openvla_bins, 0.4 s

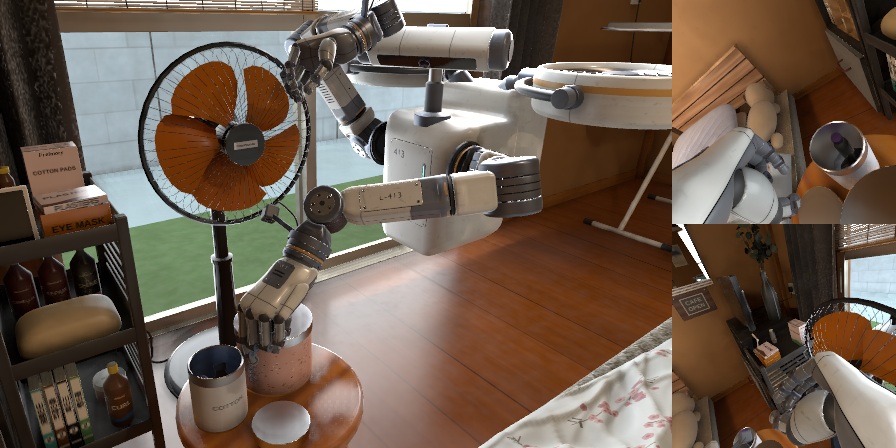R -57 -231 825, -23 87 -43, -96 -14 23, 8, tips 15 35 124, 21 58 125, 4 58 125, -13 59 122, -27 61 109. L -103 182 708, -6 95 32, 65 -21 73, 13, tips 15 -27 125, 15 -67 126, 6 -43 71, -10 -41 65, -22 -39 58. Camera 885, 1 -92 -39

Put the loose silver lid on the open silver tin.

128 128 128 128 128 128 21 128 128 128 128 128 128 128 128 128 128 128 128 128 128 128 140 160 138 136 179 139 34 128 128 128 128 128 128 128 128 130 128 129 128 128 128 129
